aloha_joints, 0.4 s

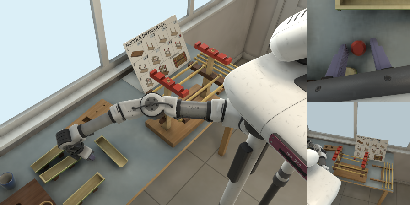R joints -46 90 -124 38 -76 85 142, 605 542 20, 17 -30 -94, -86 -50 0, 40. Torso joints 681. Base. Camera -159 610 1100, 61 -32 -72, -47 -88 0
[-0.797, 1.565, -2.158, 0.670, -1.324, 1.490, 2.476, 0.37, 0.681, 0.000, 0.000, 0.000]

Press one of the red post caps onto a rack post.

[-0.795, 1.561, -2.159, 0.675, -1.328, 1.482, 2.473, 0.00, 0.681, 0.000, 0.000, 0.000]
